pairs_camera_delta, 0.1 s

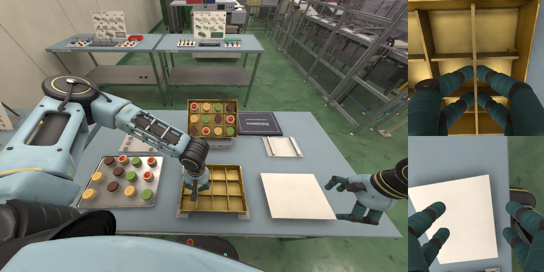R 425 205 422, 0 64 77, -17 76 -63, 70, tips 19 -43 131, 19 43 131, -19 43 131, -19 -43 131. L -25 189 531, 0 64 76, -100 -5 3, 0, tips 19 6 131, 19 -8 131, -19 -7 131, -19 7 131. Base. Head 15 50. Camera 1428, 0 -64 -77

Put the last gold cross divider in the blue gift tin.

R: position x=+0 y=+0 z=+0 grip=-1 thumb thumb_x=+0 thumb_y=+0 thumb_z=-1 index index_x=+0 index_y=+0 index_z=+0 middle middle_x=+0 middle_y=+0 middle_z=+0 ring ring_x=+0 ring_y=+0 ring_z=+0 | L: position x=+0 y=+11 z=+12 rotation rx=+0.0 ry=+0.1 rz=-0.1 thumb thumb_x=+0 thumb_y=-12 thumb_z=-6 index index_x=+0 index_y=+19 index_z=-10 middle middle_x=+0 middle_y=+19 middle_z=-10 ring ring_x=+0 ring_y=-17 ring_z=-9 | base forward=+0 left=+0 turn_left=+0.0
